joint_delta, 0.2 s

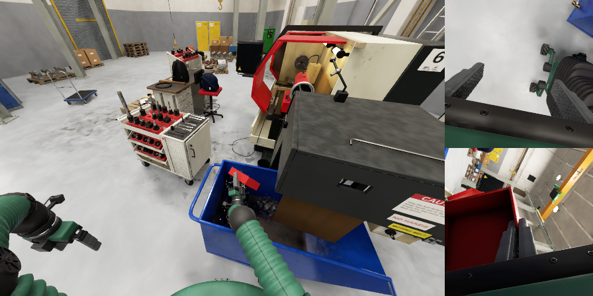R joints -26 87 -14 79 -152 86 57, 727 -86 156, 97 0 25, -19 64 74, 4. L joints 44 12 -10 110 2 58 -55, 294 500 296, 0 0 -100, 0 -100 0, 110. Torso joints 754. Base. Head 0 40. Camera 119 3 891, 76 0 -65, 0 -100 0

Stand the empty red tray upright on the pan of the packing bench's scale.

R501494501507494498510496 L500500500500500500499500 B500500500 E500500
